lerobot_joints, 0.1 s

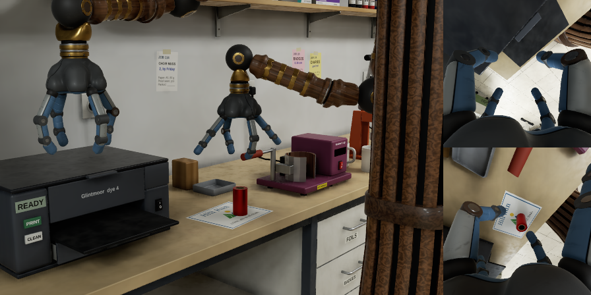R joints -24 4 -13 107 1 -111 -127, 464 40 175, 0 0 -100, -96 27 0, 72, tips 0 -46 179, 145 0 158, 0 45 179, -146 0 157. L joints -7 70 104 112 -66 -85 -19, 404 634 291, 0 0 -100, 0 -100 0, 113, tips 0 66 179, 66 0 179, 0 -66 179, -66 0 179. Torso joints 663. Camera -614 1271 494, 67 -72 -18, -73 -68 -1
{"right_j1.pos": -24.1, "right_j2.pos": 4.1, "right_j3.pos": -13.1, "right_j4.pos": 107.4, "right_j5.pos": 0.6, "right_j6.pos": -111.2, "right_j7.pos": -127.2, "right_grip.pos": 37, "right_thumb_x.pos": 0.0, "right_thumb_y.pos": -45.8, "right_thumb_z.pos": 178.8, "right_index_x.pos": 145.3, "right_index_y.pos": 0.0, "right_index_z.pos": 158.3, "right_middle_x.pos": 0.0, "right_middle_y.pos": 45.5, "right_middle_z.pos": 178.5, "right_ring_x.pos": -146.2, "right_ring_y.pos": 0.0, "right_ring_z.pos": 157.3, "left_j1.pos": -6.6, "left_j2.pos": 69.9, "left_j3.pos": 104.2, "left_j4.pos": 112.2, "left_j5.pos": -65.9, "left_j6.pos": -85.3, "left_j7.pos": -19.1, "left_grip.pos": 58, "left_thumb_x.pos": 0.0, "left_thumb_y.pos": 66.4, "left_thumb_z.pos": 179.0, "left_index_x.pos": 66.1, "left_index_y.pos": 0.0, "left_index_z.pos": 179.1, "left_middle_x.pos": 0.0, "left_middle_y.pos": -66.2, "left_middle_z.pos": 179.1, "left_ring_x.pos": -66.1, "left_ring_y.pos": 0.0, "left_ring_z.pos": 179.1, "t1.pos": 663.3}

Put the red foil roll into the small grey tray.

{"right_j1.pos": -25.5, "right_j2.pos": 3.4, "right_j3.pos": -14.8, "right_j4.pos": 107.4, "right_j5.pos": 1.0, "right_j6.pos": -110.3, "right_j7.pos": -131.4, "right_grip.pos": 37, "right_thumb_x.pos": 0.0, "right_thumb_y.pos": -45.5, "right_thumb_z.pos": 178.8, "right_index_x.pos": 146.7, "right_index_y.pos": 0.0, "right_index_z.pos": 157.4, "right_middle_x.pos": 0.0, "right_middle_y.pos": 46.1, "right_middle_z.pos": 178.5, "right_ring_x.pos": -146.7, "right_ring_y.pos": 0.0, "right_ring_z.pos": 157.5, "left_j1.pos": -6.6, "left_j2.pos": 69.9, "left_j3.pos": 104.2, "left_j4.pos": 112.2, "left_j5.pos": -65.9, "left_j6.pos": -85.3, "left_j7.pos": -19.1, "left_grip.pos": 58, "left_thumb_x.pos": 0.0, "left_thumb_y.pos": 66.3, "left_thumb_z.pos": 179.5, "left_index_x.pos": 66.0, "left_index_y.pos": 0.0, "left_index_z.pos": 179.0, "left_middle_x.pos": 0.0, "left_middle_y.pos": -66.2, "left_middle_z.pos": 179.0, "left_ring_x.pos": -66.0, "left_ring_y.pos": 0.0, "left_ring_z.pos": 179.0, "t1.pos": 663.3}
